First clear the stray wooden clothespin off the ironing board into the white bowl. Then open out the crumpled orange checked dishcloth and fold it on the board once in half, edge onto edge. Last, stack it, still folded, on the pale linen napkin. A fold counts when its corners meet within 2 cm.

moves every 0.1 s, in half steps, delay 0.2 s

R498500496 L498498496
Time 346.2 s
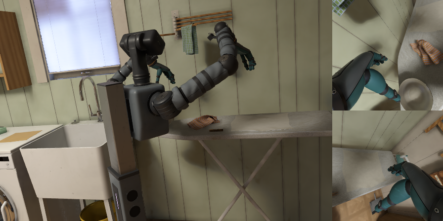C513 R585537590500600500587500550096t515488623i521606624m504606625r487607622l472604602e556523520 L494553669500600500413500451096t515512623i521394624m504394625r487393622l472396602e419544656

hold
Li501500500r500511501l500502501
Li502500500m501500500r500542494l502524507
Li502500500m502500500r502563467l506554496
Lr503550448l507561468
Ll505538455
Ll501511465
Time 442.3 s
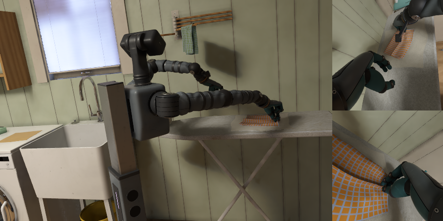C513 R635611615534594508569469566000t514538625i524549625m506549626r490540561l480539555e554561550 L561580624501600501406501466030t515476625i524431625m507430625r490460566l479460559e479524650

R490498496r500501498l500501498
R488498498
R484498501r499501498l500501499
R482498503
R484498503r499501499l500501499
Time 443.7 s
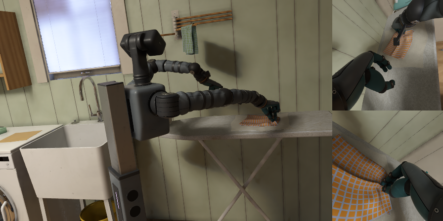C513 R632611618534594508569469566000t514538625i524549625m506549626r490543556l478541551e555559549 L561580624501600501406501466030t515476625i524431625m507430625r490460566l479460559e479524650

R494502494
R492502496
R492502494
Rt502509497i499501500m500499498r500499502l500499501
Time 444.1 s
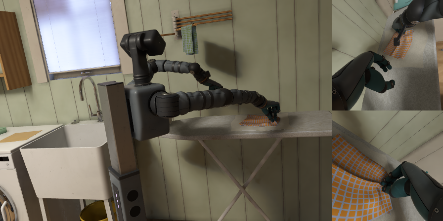C513 R633611618534594508569469566000t514538625i524549625m506549626r490543556l478541551e555560549 L561580624501600501406501466030t515476625i524431625m507430625r490460566l479460559e479524650

Rt501496499i500512501m500511499r500498506l500499503
Rt501488499i500514500m500518500r500499506l500499505
Rt500485500i500517500m500518500r500499504l501499505
Rm500510500r500500502l500499503
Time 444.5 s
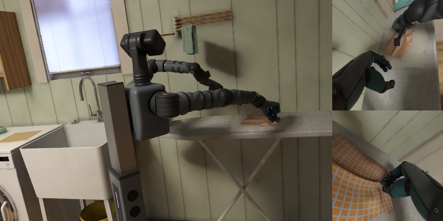C513 R632612618534594508569469566000t515539625i524552626m506552626r490542558l478541552e555560549 L561580624501600501406501466030t515476625i524431625m507430625r490460566l479460559e479524650

Rt500491501i500506500r500500502l500500502
Rt500492501r500500502l500500502
Rr500500502
Rt501492501r500500502
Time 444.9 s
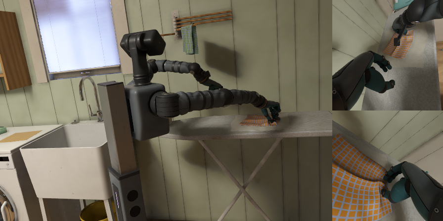C513 R632612618534594509569469566026t515528624i524569626m506569626r490541563l478540557e555560549 L561580624501600501406501466030t515476625i524431625m507430625r490460566l479460559e479524650

Rl501500501
Rr500499501
R492502494
Rt501493501
hold
R492500494
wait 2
R494500494
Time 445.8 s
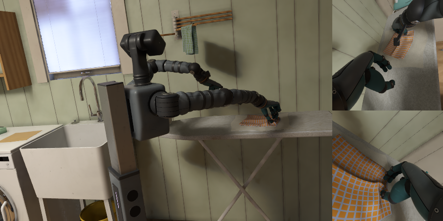C513 R632611618534594508569469566030t515524624i524569626m506569626r490540566l479539559e555560549 L561580624501600501406501466030t515476625i524431625m507430625r490460566l479460559e479524650

R492492492
R490480490t500496501
R489462482500500502500t500498501
R487450470500500506500t500504500
R480448455500500512500t500505500
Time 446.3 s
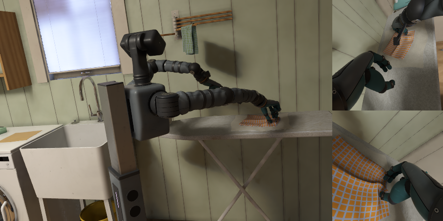C513 R632609617534594508569469566034t516520625i524569626m506569626r490540566l479539559e556557547 L561580624501600501406501466030t515476625i524431625m507430625r490460566l479460559e479524650

R476450439499500518500t499505499
R474452433499500522500
R474456435497498522500
R478466451499498516500
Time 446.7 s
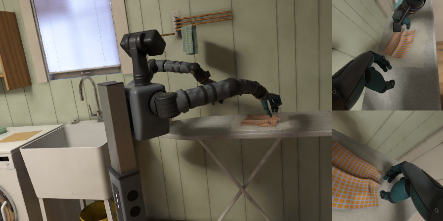C513 R629599608526596508571475566030t515524625i524569626m506569626r490540566l479539559e561546534 L561580624501600501406501466030t515476625i524431625m507430625r490460566l479460559e479524650

R485478467498500512500 L500502500m500501500
R487488478498500508500 L512508506498496500500
R485490483498500504500 L528518511498490498500
R481490477498500504500 L549532516500484496500
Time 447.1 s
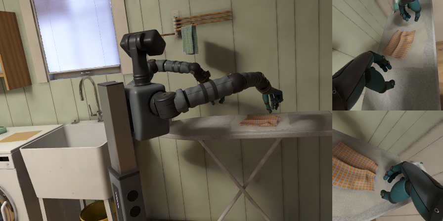C513 R625592597514599507573485566028t515525624i524569626m506569626r490540566l479539559e562541522 L561580624501600501406501466030t515476625i524431625m507430625r490460566l479460559e479524650

R477488467496500506500 L567542522500478494500
R473486461496500508500 L575548523498476494500e565532466
R471484463496500508500 L575548523500476492500
R473484463496500508500 L575546523500476492500
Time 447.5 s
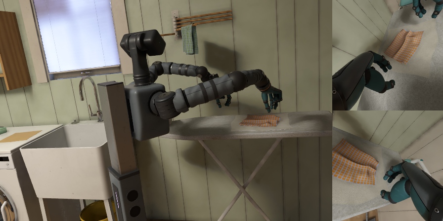C513 R621589592510599505574489567028t515525624i524569626m506569626r490540566l479539559e562539516 L572587628502600499411502455029t515476625i524431625m507431625r490460566l479460559e488529646

R473486465496500508500 L573546523500476492500
R473486467496500506500 L571544523502476492500
R475486471496500506500 L565540522502478492500
R479490475496500506500 L551530516500484494500
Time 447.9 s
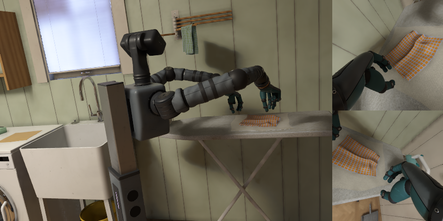C513 R615586583504600503574495567028t515525624i524569626m506569626r490540566l479539559e560536508 L590598633507600499421505439029t515476625i524431625m507431625r490460566l479460559e502538637

R483492483 L534522511500488494500
R490494492 L516512507502492496500
hold
hold
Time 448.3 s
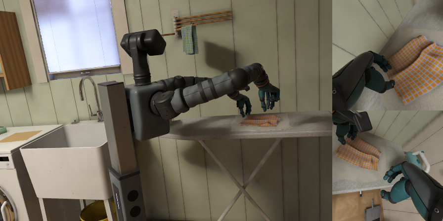C513 R612584578501600501574499567028t515525624i524569626m506569626r490540566l479539559e559535502 L602605637510599500429507430029t515476625i524431625m507431625r490460566l479460559e512550624

hold
hold
hold
hold
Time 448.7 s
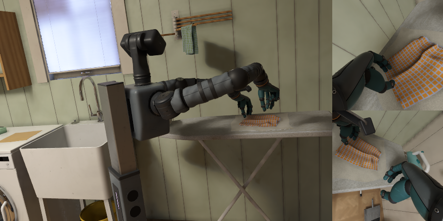C513 R611584578501600500574499567028t515525624i524569626m506569626r490540566l479539559e559535502 L603606637511599501430508429029t515476625i524431625m507431625r490460566l479460559e513551622

L490498500
hold
hold
hold
L492506498
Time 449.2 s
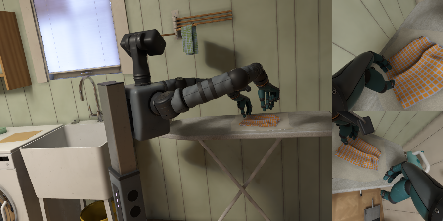C513 R611584578501600500574499567028t515525624i524569626m506569626r490540566l479539559e559535502 L603606637511599501430508429029t515476625i524431625m507431625r490460566l479460559e512551622

L490512498e500520502
R496498500 L488522500498500500500e500526504
Re502504506 L488528500e500528500
Re500494510 L490522498e502524496
L490516498t500497500i500503500m500502500e502522498
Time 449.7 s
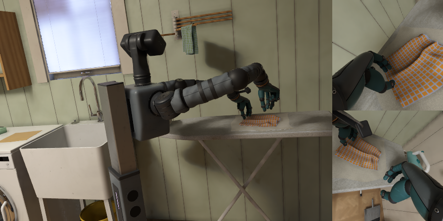C513 R611584577500600500574499567028t515525624i524569626m506569626r490540566l479539559e559535502 L602609637510599501430508429029t515476625i524431625m507431625r490460566l479460559e512553624

Lt500494500i500505500m500504500e504514496
L492502502i500505500m500504500
L494502504502500498500t500494500i500506500m500504500
L496502504504500498500t500495500i500506500m500504501
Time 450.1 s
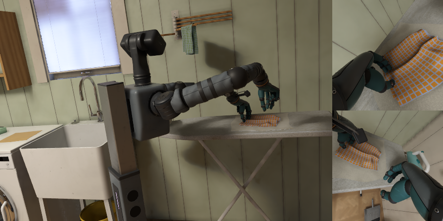C513 R611584577501600500574499567028t515525624i524569626m506569626r490540566l479539559e559534502 L601612637510599500430508429025t515474625i524434626m507433625r490460566l479460559e511556625

L496502504504500498500t500494500i500506500m500504501
L496502502502500496500t500494500i500506500m500505500
L496502504502500496500t500493499i500506499m500506499
L496502504504500498500t500492499i500506499m500506499
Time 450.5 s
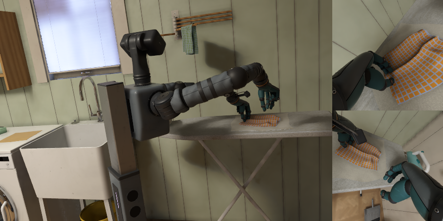C513 R611584577501600500574499567028t515525624i524569626m506569626r490540566l479539559e559534503 L602612637512599502430510429015t515469625i524441626m507438626r490460566l479460559e511556625

Lt499492499i500505500m500505500
L494498498i500504500m500505500
Lt500493500i499505500m500505500
L496496500t500492499i499505498m500507499
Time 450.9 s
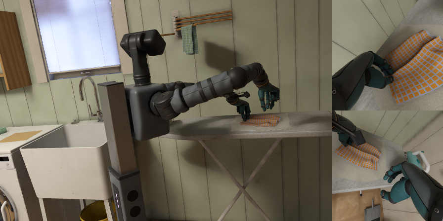C513 R611584578500600500574499567028t515525624i524569626m506569626r490540566l479539559e559534503 L602612638513599504431512429003t515464625i524447625m507444625r490460566l479460559e511556626

L496494502t500494499i499503500m499503499
L498494502t500489496i499504499m499506497
Lt501484494i498506498m499508496r500500497l500500498
Lt501482493i498508497m499509495
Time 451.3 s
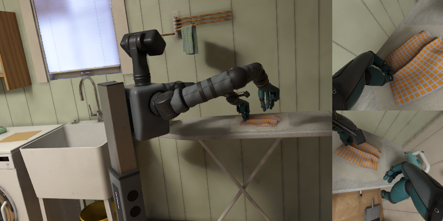C513 R611584577501600500574499567028t515525624i524569626m506569626r490540566l479539559e559534502 L602612638513599504431512429000t515462626i524450625m507446627r490460566l479460559e511556626

Lm499508496r500500497l501500497
Lr500500497
Ll501499498
Lt501485495i498503499r500500497l500500498
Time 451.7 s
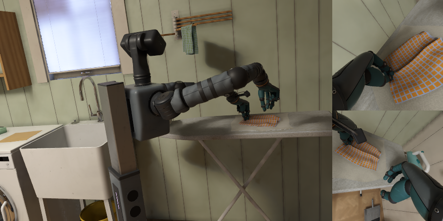C513 R611584577501600500574499567028t515525624i524569626m506569626r490540566l479539559e559534502 L602611638513599504431512429000t515459625i523454624m506447626r490460563l479460557e511556626

Lr500500497l500500498
L494498500l500500498
Lr500499498l500499498
Ll500499498
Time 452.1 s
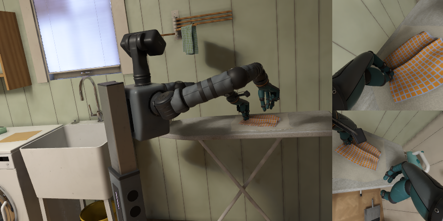C513 R611584577501600500574499567028t515525624i524569626m506569626r490540566l479539559e559534502 L602611639513599504431512429000t515459625i523452625m506446626r491460559l479460554e511556626

hold
L494498502500500498500t501492497i501497501m500503497r499500501l501501501
L496498502t500505499i502490501m500494499r499500504l500501502
L496500502502500498500t500514500i501483501m500488499r500501504l500501506
L496500500t500517500i501484500m500487500r500500507l500501504
L496498502502500498500t500512500i499488499m500492500r500500505
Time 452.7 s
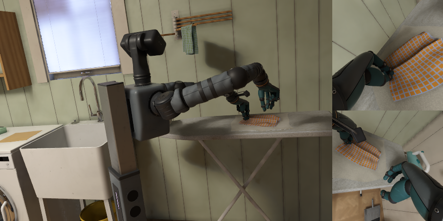C513 R611584577501600500574499567028t515525624i524569626m506569626r490540566l479539559e559534502 L602611639514599504431513429000t515458624i524449626m506444625r490459559l479460553e511556626

L496498502t500505500i499495499l500500502
L496500502502500498500t500501500
L496498500l500500502
L496488500
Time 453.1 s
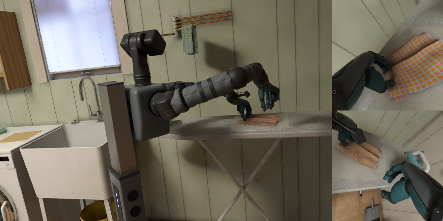C513 R611584577501600500574499567028t515525624i524569626m506569626r490540566l479539559e559534502 L603611640515599505431514429026t515474624i524433625m506432625r490460566l479461558e511556626

L492476500
L486462497500502500500
L476448495498504502500
L458440490496508506500
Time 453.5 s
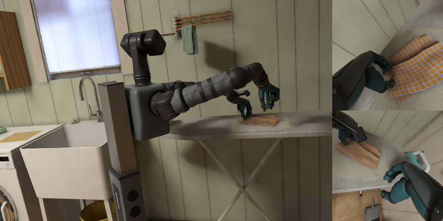C513 R611584577501600500574499567028t515525624i524569626m506569626r490540566l479539559e559534502 L603609640516599506431515429026t515474624i523433625m506432625r490460566l478461560e511555626

L441438482496514510500e464450547
L431440479496518510500e460450548
L425446479496520510500e456458546
L419454481496520510500
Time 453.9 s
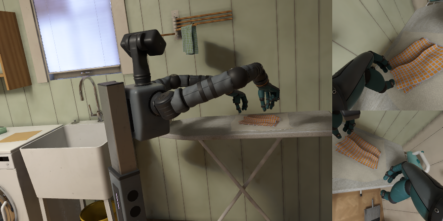C513 R611584578500600500574499567028t515525624i524569626m506569626r490540566l479539559e559534502 L595596637512599504426512434026t515474624i523433625m506432625r490460566l478461560e504545636

L415460481496520510500
L413466481498520510500
L417468481498520510500
L435476484498516508500
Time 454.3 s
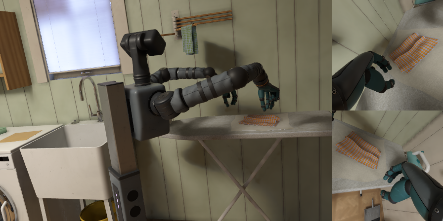C513 R611584577500600500574499567028t515525624i524569626m506569626r490540566l479539559e559534502 L578586632506600501416505446026t515474624i523433625m506432625r490460566l478461560e492537647

L456484490498510506500
L478492495
L492498498
hold
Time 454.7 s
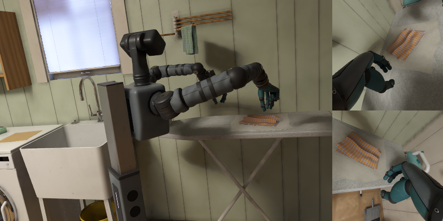C513 R611584578501600500574499567028t515525624i524569626m506569626r490540566l479539559e559534502 L564580629501600500410501456026t515474624i523433625m506432625r490460566l478461560e482534653

hold
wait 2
L500500500
L502502500
hold
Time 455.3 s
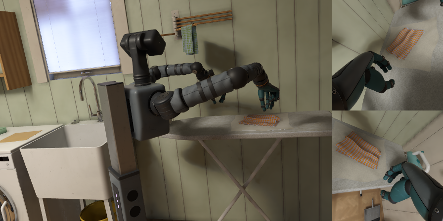C513 R611584578501600500574499567028t515525624i524569626m506569626r490540566l479539559e559534502 L563580629500600499410500456026t515474624i523433625m506432625r490460566l478461560e482534653

hold
hold
L506504502t500506500i500494500m500494500e506498496
L516512505500498498500t500512500i500488500m500488500
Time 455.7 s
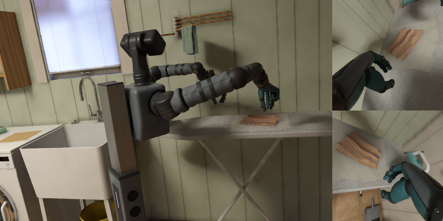C513 R611584578501600500574499567028t515525624i524569626m506569626r490540566l479539559e559534502 L564580629500600499410500456026t515474624i523433625m506432625r490460566l478461560e482534653

L532520511498496496500t500515500i500486500m500486500
L545530514496496496500m500490500
L551534516498494494500
L553534518498492494500
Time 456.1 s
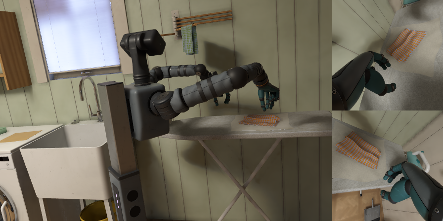C513 R611584577501600500574499567028t515525624i524569626m506569626r490540566l479539559e559534502 L570584631502600498411501454052t515486624i523420625m506420625r490460566l478461560e485535651

L553534516498494494500
L551534516498494494500
L551534516498494494500
L553534516498494492500e541526464
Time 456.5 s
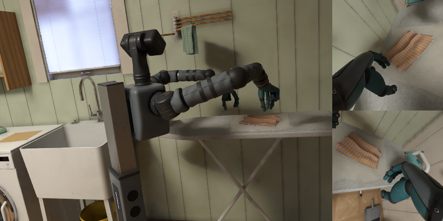C513 R611584578501600500574499567028t515525624i524569626m506569626r490540566l479539559e559534502 L582592634505600496413502450057t515490624i523417625m506417625r490460566l478461560e493541647

L553534516498494492500
L551532516498494494500
L547534514498494494500
L541532515498494494500
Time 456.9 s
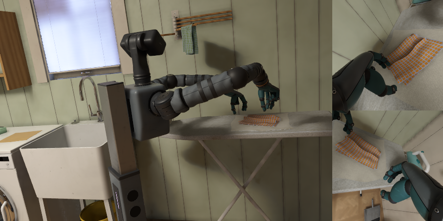C513 R611584578501600500574499567028t515525624i524569626m506569626r490540566l479539559e559534502 L595600638509599494416504446057t515490624i523417625m506417625r490460566l478461560e501547640

L524530509
L510528504
L502526504500500500500
L498524502498500500500
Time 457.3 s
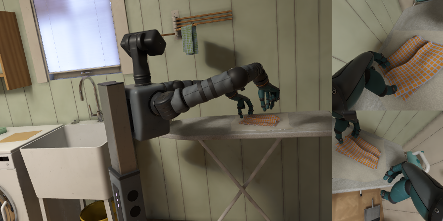C513 R611584577501600500574499567028t515525624i524569626m506569626r490540566l479539559e559534502 L603608641511599493418505444057t515490624i523417625m506417625r490460566l478461560e509555630

L496518500
L494510498500498500500t500502500i500498500m500498500
L492504496500496500500t500507500i500492500m500493500
L492500496500494500500t500514500i500487500m500487500
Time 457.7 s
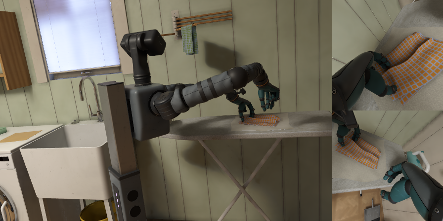C513 R611584577501600500574499567028t515525624i524569626m506569626r490540566l479539559e559534502 L605612641511599492418504443058t515490624i523417625m506417625r490460566l478461560e511559624

L492500496500494500500t501517499i500488500m500488500
L492500494500492500500t501515499m500493500
L492500494500492500500t501510499
L494498494500492498500
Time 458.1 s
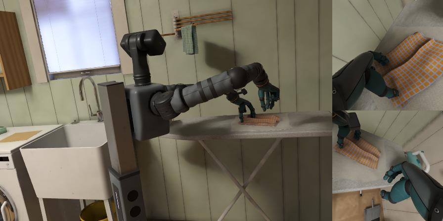C513 R611584577501600500574499567028t515525624i524569626m506569626r490540566l479539559e559534502 L605613641511599492420504440084t515503624i524404625m506404625r490460566l478461560e512559622

L492498494502492498500t500501500
L492498496502494500500t500494502i500503501m500502500
L492498496500494500500t500487503i500506501m500504500r500500498l501500498
L492500494500492500500t500483503i500508501m500507500r500500497
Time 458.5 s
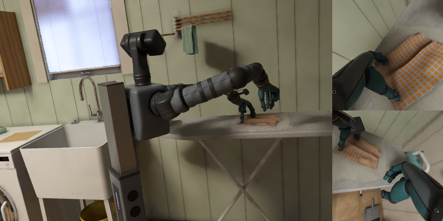C513 R611584577501600500574499567028t515525624i524569626m506569626r490540566l479539559e559534502 L605613640512599494424505435092t515510624i524403625m506403625r490460566l478461560e513559621

L492500496500492498500t501485502l501499497
L492500496500494498500i500503500r500500497
Lt501505498i500492499m500494500r500500502l500500502
L492502500500498500500t501509498i500492499m500493500r500500502l500500502
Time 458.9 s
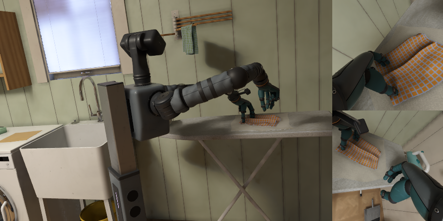C513 R611584577501600500574499567028t515525624i524569626m506569626r490540566l479539559e559534502 L605612639512599494428504431072t514497626i524411626m506410625r490460563l479460557e514559618

Lt501510498
L492500496t501507498r500500502l500500501
hold
Lt501503499r500500501
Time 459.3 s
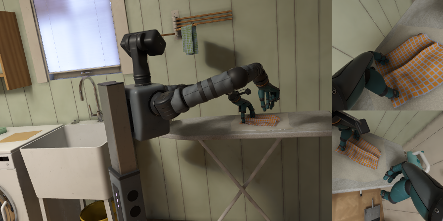C513 R611584578500600500574499567028t515525624i524569626m506569626r490540566l479539559e559534503 L605613639511599493428504430085t515504624i524403625m506403625r490460565l479460559e514559617

hold
L490498500t500501500
L490494500t500499500
L490486500t500498501
L490474500t500498501
